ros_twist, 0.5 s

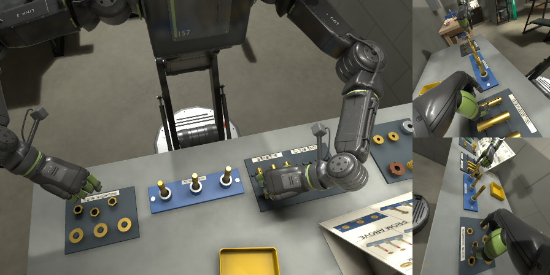R 416 -376 123, 0 0 -100, 50 87 0, 34, tips 15 13 124, 15 80 126, 6 43 74, -10 40 66, -21 39 60. L 490 101 87, -33 0 -94, 0 100 0, 19, tips 15 -23 125, 15 -71 125, 6 -43 74, -10 -40 66, -22 -39 60. Base. Camera 693 -129 786, -46 12 -88, 23 97 1

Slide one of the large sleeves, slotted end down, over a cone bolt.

right_twist: {linear: {x: 0.000, y: 0.000, z: 0.000}, angular: {x: 0.00, y: 0.00, z: 0.00}}
right_gripper: {position: 0.034}
right_thumb: {thumb_x: 0.000, thumb_y: 0.000, thumb_z: 0.000}
right_index: {index_x: 0.000, index_y: 0.000, index_z: 0.000}
right_middle: {middle_x: 0.000, middle_y: 0.000, middle_z: 0.000}
right_ring: {ring_x: 0.000, ring_y: 0.000, ring_z: 0.000}
right_little: {little_x: 0.000, little_y: 0.000, little_z: 0.000}
left_twist: {linear: {x: 0.001, y: 0.001, z: -0.027}, angular: {x: 0.00, y: 0.02, z: 0.00}}
left_gripper: {position: 0.019}
left_thumb: {thumb_x: 0.000, thumb_y: 0.000, thumb_z: 0.000}
left_index: {index_x: 0.000, index_y: 0.000, index_z: 0.000}
left_middle: {middle_x: 0.000, middle_y: 0.000, middle_z: 0.000}
left_ring: {ring_x: 0.000, ring_y: 0.000, ring_z: 0.000}
left_little: {little_x: 0.000, little_y: 0.000, little_z: 0.000}
cmd_vel: {linear: {x: 0.000, y: 0.000}, angular: {z: 0.000}}
